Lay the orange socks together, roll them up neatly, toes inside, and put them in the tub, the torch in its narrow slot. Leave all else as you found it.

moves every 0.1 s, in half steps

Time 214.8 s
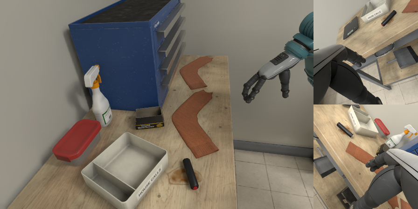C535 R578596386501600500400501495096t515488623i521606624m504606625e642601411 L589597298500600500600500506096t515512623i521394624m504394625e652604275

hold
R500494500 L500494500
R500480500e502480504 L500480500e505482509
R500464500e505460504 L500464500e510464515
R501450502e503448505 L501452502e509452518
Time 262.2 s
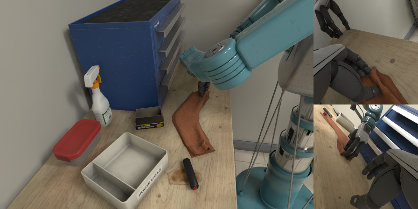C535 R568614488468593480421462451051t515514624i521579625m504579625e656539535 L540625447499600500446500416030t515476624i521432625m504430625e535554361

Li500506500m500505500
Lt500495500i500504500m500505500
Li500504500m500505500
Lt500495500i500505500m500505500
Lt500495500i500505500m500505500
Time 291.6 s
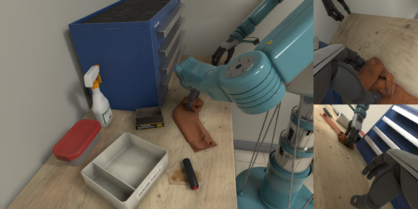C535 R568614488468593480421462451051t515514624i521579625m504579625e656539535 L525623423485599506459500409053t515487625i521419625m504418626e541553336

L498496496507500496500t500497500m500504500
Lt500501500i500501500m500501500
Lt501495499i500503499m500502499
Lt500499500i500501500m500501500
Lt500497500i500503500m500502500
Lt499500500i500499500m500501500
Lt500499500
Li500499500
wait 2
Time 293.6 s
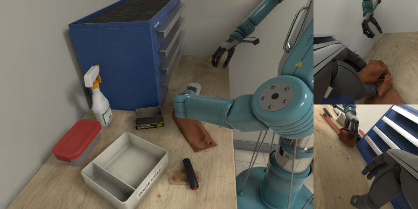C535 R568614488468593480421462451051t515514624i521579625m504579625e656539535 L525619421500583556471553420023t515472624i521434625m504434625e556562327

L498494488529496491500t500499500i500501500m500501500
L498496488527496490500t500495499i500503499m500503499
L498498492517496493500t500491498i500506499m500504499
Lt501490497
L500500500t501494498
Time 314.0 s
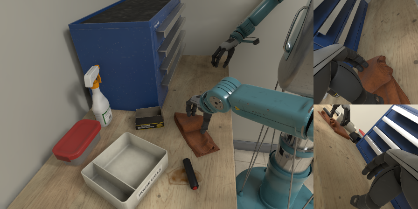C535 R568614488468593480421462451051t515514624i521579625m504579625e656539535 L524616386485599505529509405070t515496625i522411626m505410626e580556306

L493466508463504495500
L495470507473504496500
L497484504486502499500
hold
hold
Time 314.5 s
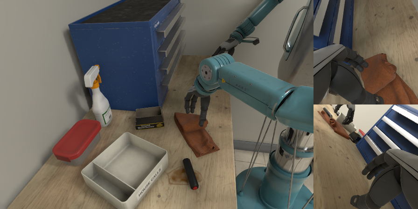C535 R568614488468593480421462451051t515514624i521579625m504579625e656539535 L523611387487598486527490404070t515496625i522411626m505410626e571556309

hold
L494504501494502497500t500499500i500501500m500503500
L489508501488502495500i499500500m500501500
L486516503486504494500t500495500i499503500m500502500
L490522503486504494500t500497500i500503500m500502500
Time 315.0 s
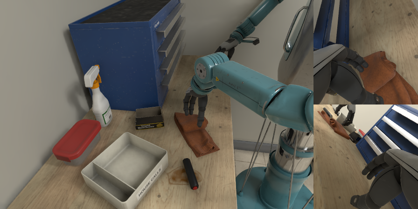C535 R568614488468593480421462451051t515514624i521579625m504579625e656539535 L522612387490597479525482405068t515495625i521411626m505412626e567557312

L494522506490502494500i500501500
L497522506494502497500i500501500
L498522505495502498500t500499500i500501500
L500520504t500494500i500504500m500502500
L499512503499500498500t500499500i500500499m500501500
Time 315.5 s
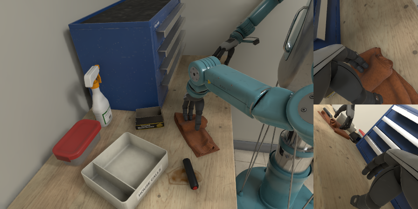C535 R568614488468593480421462451051t515514624i521579625m504579625e656539535 L521618388492596473523475406062t515491625i521415626m505414626e564560317

Lt500501500i500499500m500499500
hold
hold
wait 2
L502502499498500501500t500496500i500505500m500506500
L504504498t500490500i500510500m500511500
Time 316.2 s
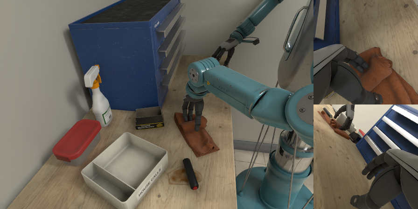C535 R568614488468593480421462451051t515514624i521579625m504579625e656539535 L521619388493596472523475406062t515491625i521415626m505415626e564560317

Lt500490500i500511500m500512500
L500504500t500490500i500512500m500513500
L500504500t500490500i500513500m500513500
L500504500t500490500i500508500m500506500
Lt500491499i500507499m500506499
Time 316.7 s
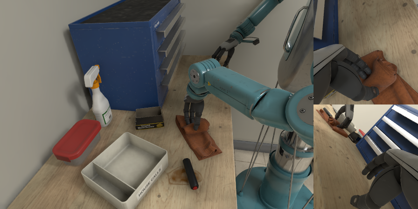C535 R568614488468593480421462451051t515514624i521579625m504579625e656539535 L521620388493596472523474406028t515476625i521433626m505433626e565561318

L500502500
Lt500498499m500502499
Lt500496499i500504499m500502499
Lt501492498i500506499m500503499
Lt501492498i500506499
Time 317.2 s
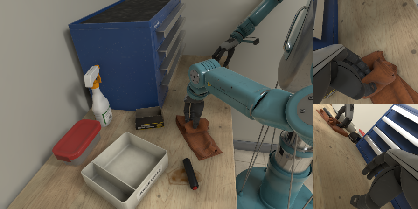C535 R568614488468593480421462451051t515514624i521579625m504579625e656539535 L521620388493596472523474406013t516467623i521440624m505438624e565561318

Li500505499
Lt500496499m500502500
hold
Lt500498500i500502500
Lt500500501i500501500
L500500500501500502500t500501500
L502496499508500502500t500501500
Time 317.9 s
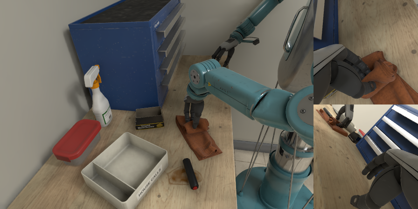C535 R568614488468593480421462451051t515514624i521579625m504579625e656539535 L521620388492596473523475406011t516466623i521441625m505440624e565561317

L502490499514500504500t500501500i500500501
L501486497519500506500m499500501
L499486498522498507500t500501501
L501488497523498506500
L502490499523498506500m500501500
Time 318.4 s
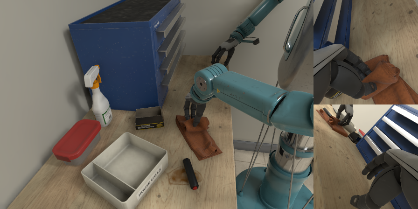C535 R568614488468593480421462451051t515514624i521579625m504579625e656539535 L521617388488599491525494403013t515468624i521441626m504440625e570557311

L501490497526500506500t500499500
L501492497526500506500e533492480
L501494497528498505500m500501500
L501494497529498507500
L499494498529498507500
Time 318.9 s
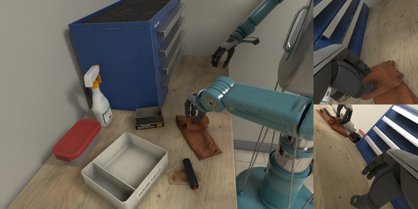C535 R568614488468593480421462451051t515514624i521579625m504579625e656539535 L521614388482597515525519405012t515468624i521441626m504441625e578554306

L499496498531498506500i500501500
L498498496531498506500
L497498495531498506500
L498500496531498506500
L502500499532500508500t500499500
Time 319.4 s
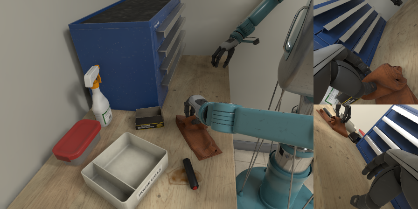C535 R568614488468593480421462451051t515514624i521579625m504579625e656539535 L521614388477588541525546415012t515468624i521442626m504441625e587558306

L502502499530500509500
L500502500530500509500
L500504500530498509500m500501500
L500504500530498509500
L500504500528498510500
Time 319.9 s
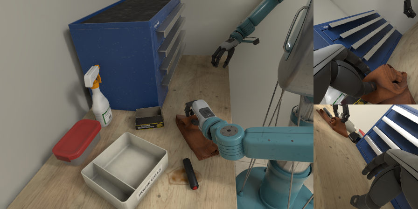C535 R568614488468593480421462451051t515514624i521579625m504579625e656539535 L521614389470572562521569431011t515467624i521442626m504441625e600573319

L498504501527500508500t500499500i500501500
L499506503524500507500
L499506503522498507500
L498510505515498503500t500499500m500501500
L497512506
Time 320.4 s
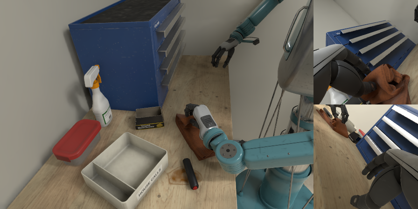C535 R568614488468593480421462451051t515514624i521579625m504579625e656539535 L520615390466557574518582445010t516467625i521442626m504442625e602579330

L497514504t500498500
L497514504497500499500i500502500
Lm500501500
L500504500i500502499
Lt500498499i500502499m500502499
hold
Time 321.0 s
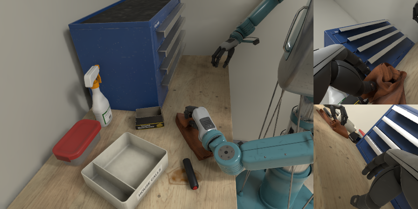C535 R568614488468593480421462451051t515514624i521579625m504579625e656539535 L520617391466558574518581444008t516466624i521443625m504443625e601580331

Lm500501500
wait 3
L500500500496500497500t499501500i500499500m500498500
L501500497491500496500t499516503i501483503m500483503
L502496499486500494500t499536501i500463502m500467503
L500490500481502494500t500542498i500458498m500457499e497478461
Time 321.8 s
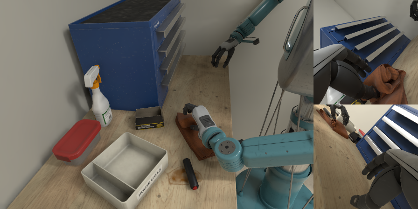C535 R568614488468593480421462451051t515514624i521579625m504579625e656539535 L520617390468565569521576438055t514489627i522417629m504420629e601579328

L499488503474502494500t501531496i499468495
L499492503468502492500t501520495m500482496
L499496503465502489500t501515496
L498496505464502488500t501512496
L496494509465502489500t500508497
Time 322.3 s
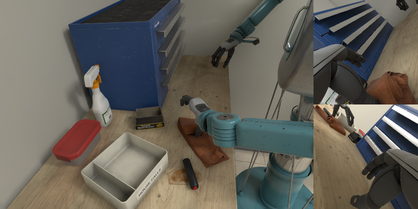C535 R568614488468593480421462451051t515514624i521579625m504579625e656539535 L520616391476585547525552418096t516517621i521394624m504394625e594568314

L496492514463502490500t499500500
L498490517463502490500t500495502e390406455
L500488521466502491500t500494502e409434483
L496488522468502490500e444484510
L494490523465500489500e463518529
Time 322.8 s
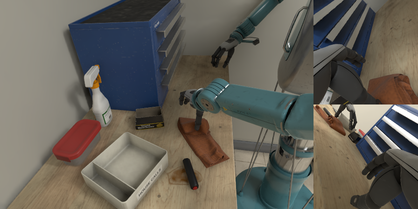C535 R568614488468593480421462451051t515514624i521579625m504579625e656539535 L520614395484597518526522406096t515513623i521394624m504394625e572552306

L493490520464500492500
L494490514465500494500
L497494511468502492500
L498494508471502493500
L499496507475502495500
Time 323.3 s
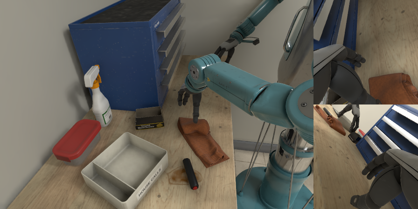C535 R568614488468593480421462451051t515514624i521579625m504579625e656539535 L519612397489599489525492404096t515512623i521394624m504394625e562557315

L501496506480502497500
L502498504487502498500
hold
L500500500
hold
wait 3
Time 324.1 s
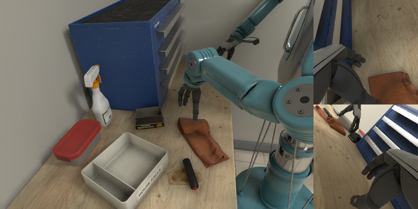C535 R568614488468593480421462451051t515514624i521579625m504579625e656539535 L519612397490598482524484404096t515512623i521394624m504394625e559558319

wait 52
L504502495497504499500t500491502i500508502m501504501
L511506492495508498500t500488502i500510502m501510501
L515510490492510498500i500509501m500513500
L514514488490512498500t500494500i500505500
L510518490490514498500t500496500i500504500
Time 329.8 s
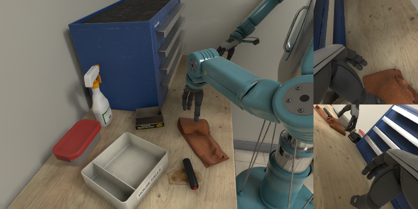C535 R568614488468593480421462451051t515514624i521579625m504579625e656539535 L521613395490597477517479404080t515501624i521405625m504406625e559557319

L508520494490514498500t500496500i500502500m500501500
L507522496490512498500t500491500i500506500m500502500
L505524497490510498500t499500500i500501500m500501500
L502522499493508499500t500502500
L499518498493506499500m500499500
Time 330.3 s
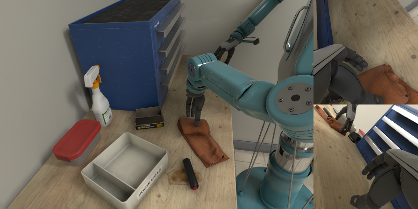C535 R568614488468593480421462451051t515514624i521579625m504579625e656539535 L523619394488595470507471405073t515496624i521409626m504408625e558559321

L499512498t500502500
L500504500
hold
hold
L502500499497500499500t500495500i500505500m500506500
L504500498493500499500t500489500i500511500m500511500
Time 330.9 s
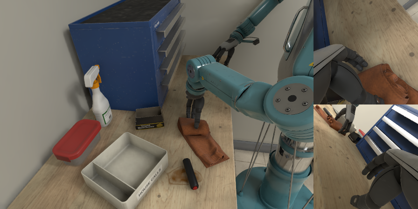C535 R568614488468593480421462451051t515514624i521579625m504579625e656539535 L523620393488594468506468405074t515498624i521409626m504409625e557559322

L503500496487500500500t500488500i500511500m500512500
L501502493484500500500t500489500i500511500m500512500
L500502491481500499500t500490500i500512500m500512500
L501502493478500498500t500491500i500512500m500512500
L501502493474500498500t500491500i500506500m500505500
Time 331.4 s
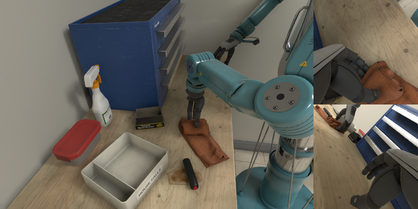C535 R568614488468593480421462451051t515514624i521579625m504579625e656539535 L523621391489588454505455411038t515481625i521428626m504428625e555561327

L500502496474500498500t500497500i500505500m500504500
L501502497481500499500t500496500
L501500497488500499500t500499500m500501500
Lt500494499i500505499m500502500
Lt501489498i500507498m500504499
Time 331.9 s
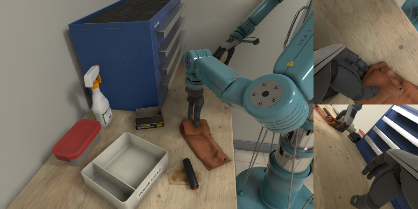C535 R568614488468593480421462451051t515514624i521579625m504579625e656539535 L523621390490581442505442419028t515476625i521433626m504432625e552563332

Li500507498
Lt500494498i500504499m500503499
Lt500499500i500501500m500502500
Lt500501500
Lt500502501i500499501
hold
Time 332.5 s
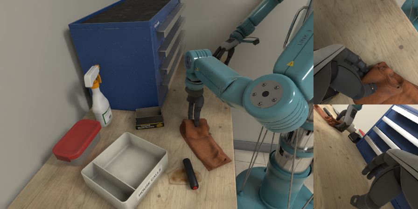C535 R568614488468593480421462451051t515514624i521579625m504579625e656539535 L523621390490581442505442419018t516470624i521438625m504436625e552563332

hold
Li500501500
L500500500503500501500
L500496500510498502500t500501500i500499500
L499492498517496502500i500497500m500499500
L498488496522496502500
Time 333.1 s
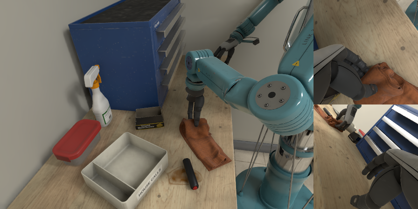C535 R568614488468593480421462451051t515514624i521579625m504579625e656539535 L523620390490585449507449414021t515472624i521436625m504435625e553562329

L498488496522498502500
L499490498524498503500m500499500
L499492498526496502500
L500492496529494503500
L500492496529496503500
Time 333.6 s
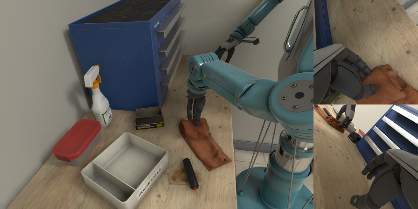C535 R568614488468593480421462451051t515514624i521579625m504579625e656539535 L523617390489595469511470405023t515472624i521435625m504434625e557556319

L500492496529496503500
L497492495530496502500
L497494495531496504500
L497496495531494504500e528478467
L500496496533494503500
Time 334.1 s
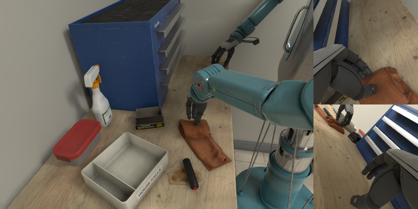C535 R568614488468593480421462451051t515514624i521579625m504579625e656539535 L522616390488599496515498401023t515472624i521435625m504434625e563549309

L500498496534496504500
L500500496534498504500
L499502494534498504500
L496502493532496505500
L496504493531494506500
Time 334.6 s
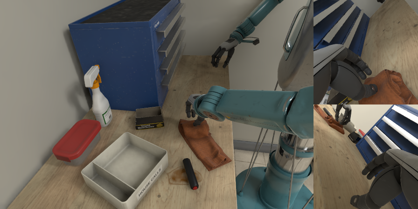C535 R568614488468593480421462451051t515514624i521579625m504579625e656539535 L522616389483595525518528406023t515472624i521435625m504434625e568544303

L499504494532496505500
L502504495532498505500
L500502496533498507500
L500504496531496506500
L502504495529498507500
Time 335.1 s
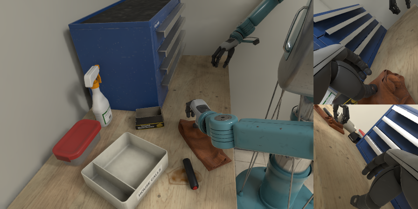C535 R568614488468593480421462451051t515514624i521579625m504579625e656539535 L522616388478584550519554418023t515472624i521435625m504434625e590563310

L502504495529498507500
L502506495528498505500
L500508496525498505500
L500508496523498506500
L502508495521498505500
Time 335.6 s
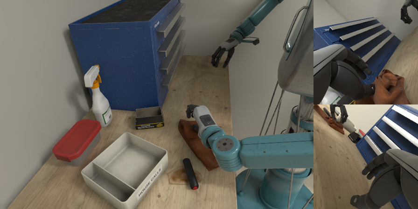C535 R568614488468593480421462451051t515514624i521579625m504579625e656539535 L522617388473568568517573434022t515472624i521435625m504434625e597574320

L502508495520500503500
L501508497515500503500t499501500
L499504498508500502500t499501501
hold
L500500500500500500500
L500502500
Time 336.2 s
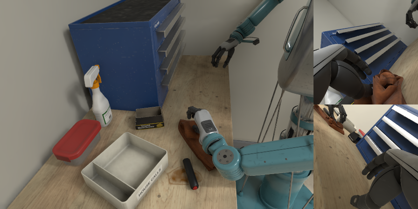C535 R568614488468593480421462451051t515514624i521579625m504579625e656539535 L522618387472561574515579441022t515472625i521435625m504434625e598577325

Lt500502500
hold
hold
Le506510515
Lt500504500i500497500m500498500e511514524
L498492501496500497500t500511500i500492500m500492500
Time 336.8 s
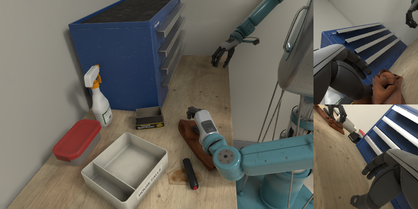C535 R568614488468593480421462451051t515514624i521579625m504579625e656539535 L522618387472561574515579440025t515473624i521433625m504433625e599578328

L498482501492498498500t500518499i500487500m500487500
L500474504484498495500t500524499i500484500m500484500
L499468507477498494500t500528497i500482500m500483500
L498466510470498491500t501529496i500482500m500482500
L500470509466496491500t501528494i500482500m500482500
